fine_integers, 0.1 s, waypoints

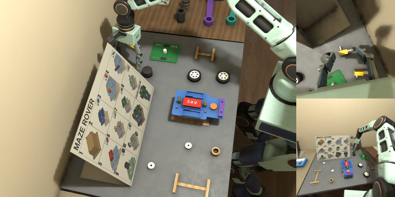R 663 52 50, 0 18 -98, 100 -3 -1, 81. Base. Camera 148 757 1140, 28 -44 -85, -90 -42 -8
66268,5243,4983,-21641,-20902,-1875,8133,0,0,0

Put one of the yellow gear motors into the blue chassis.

66309,5462,3983,-21768,-20813,-1921,8136,56,0,1
